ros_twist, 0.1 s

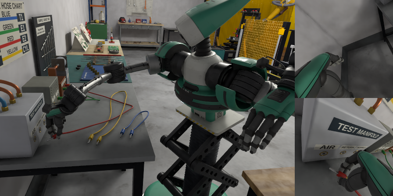R 660 -173 36, 5 0 -100, 43 -90 2, 10, tips 15 32 124, 23 57 126, 6 58 125, -10 42 56, -22 42 51. L 261 402 233, 0 0 -100, -100 0 0, 96, tips 15 12 123, 21 -106 124, 4 -106 125, -13 -107 122, -28 -104 102. Base. Camera 766 650 520, -51 -78 -38, -85 53 5

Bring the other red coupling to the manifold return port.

right_twist: {linear: {x: -0.009, y: -0.002, z: 0.014}, angular: {x: 0.08, y: 0.02, z: -0.13}}
right_gripper: {position: 0.000}
right_thumb: {thumb_x: 0.000, thumb_y: 0.000, thumb_z: 0.000}
right_index: {index_x: 0.000, index_y: 0.000, index_z: 0.000}
right_middle: {middle_x: 0.000, middle_y: 0.000, middle_z: 0.000}
right_ring: {ring_x: 0.000, ring_y: 0.000, ring_z: 0.000}
right_little: {little_x: 0.000, little_y: 0.000, little_z: 0.000}
left_twist: {linear: {x: 0.000, y: 0.000, z: 0.000}, angular: {x: 0.00, y: 0.00, z: 0.00}}
left_gripper: {position: 0.096}
left_thumb: {thumb_x: 0.000, thumb_y: 0.000, thumb_z: 0.000}
left_index: {index_x: 0.000, index_y: 0.000, index_z: 0.000}
left_middle: {middle_x: 0.000, middle_y: 0.000, middle_z: 0.000}
left_ring: {ring_x: 0.000, ring_y: 0.000, ring_z: 0.000}
left_little: {little_x: 0.000, little_y: 0.000, little_z: 0.000}
cmd_vel: {linear: {x: 0.000, y: 0.000}, angular: {z: 0.00}}
